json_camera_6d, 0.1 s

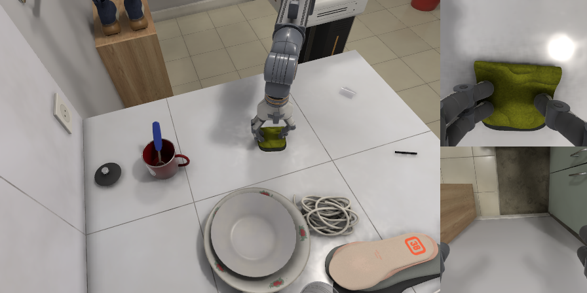R -333 -530 922, 6 57 82, 29 78 -56, 126, tips 0 -75 146, 12 74 147, -12 74 147. L 150 -34 834, 6 57 82, 100 -1 -7, 40, tips 0 29 146, 12 -28 146, -12 -28 147. Camera 696, -6 -56 -82
{"right": {"position": [-0.333, -0.530, 0.922], "rotation": [0.956, -0.271, 0.115, 0.287, 0.778, -0.558], "gripper": 0.126, "thumb": [0.000, -0.075, 0.146], "index": [0.012, 0.074, 0.147], "middle": [-0.012, 0.074, 0.147]}, "left": {"position": [0.150, -0.034, 0.834], "rotation": [0.029, -0.822, 0.569, 0.998, -0.011, -0.067], "gripper": 0.040, "thumb": [0.000, 0.029, 0.146], "index": [0.012, -0.028, 0.146], "middle": [-0.012, -0.028, 0.147]}}

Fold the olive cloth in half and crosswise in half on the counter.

{"right": {"position": [-0.333, -0.530, 0.922], "rotation": [0.956, -0.271, 0.115, 0.287, 0.779, -0.557], "gripper": 0.126, "thumb": [0.000, -0.075, 0.146], "index": [0.012, 0.074, 0.147], "middle": [-0.012, 0.074, 0.147]}, "left": {"position": [0.150, -0.033, 0.836], "rotation": [0.029, -0.823, 0.568, 0.997, -0.014, -0.070], "gripper": 0.031, "thumb": [0.000, 0.024, 0.146], "index": [0.012, -0.023, 0.146], "middle": [-0.012, -0.023, 0.147]}}
